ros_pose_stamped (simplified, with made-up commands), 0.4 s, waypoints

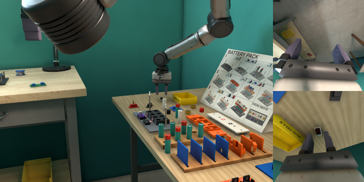R 253 -554 49, 0 0 -100, 99 11 0, 33. L 442 193 394, 0 0 -100, 0 100 0, 94. Base. Camera 56 836 439, 22 -94 -26, -97 -23 -1
right_pose: {position: {x: 0.2530, y: -0.5537, z: 0.0485}, orientation: {x: -0.667, y: -0.745, z: -0.001, w: 0.002}}
right_gripper: {position: 0.0333}
left_pose: {position: {x: 0.4418, y: 0.1928, z: 0.3943}, orientation: {x: 0.000, y: -1.000, z: 0.000, w: 0.000}}
left_gripper: {position: 0.0940}
base: {forward: 0.0000, left: 0.0000, turn_left: 0.000}

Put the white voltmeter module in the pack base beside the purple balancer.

right_pose: {position: {x: 0.2531, y: -0.5506, z: 0.0293}, orientation: {x: -0.654, y: -0.756, z: 0.000, w: 0.001}}
